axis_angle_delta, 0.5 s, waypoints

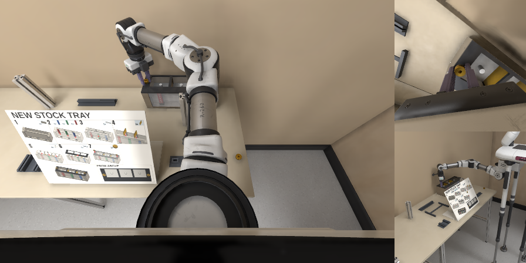R 845 251 125, 0 0 -100, 72 -69 0, 24. Base. Head 0 57. Camera 240 0 613, 54 0 -84, 0 -100 0

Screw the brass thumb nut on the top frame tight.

position: 0.0 0.0 0.0; rotation: 0.00 0.00 -1.00 0.4; gripper: 3.9
base: 0.0 0.0 0.0
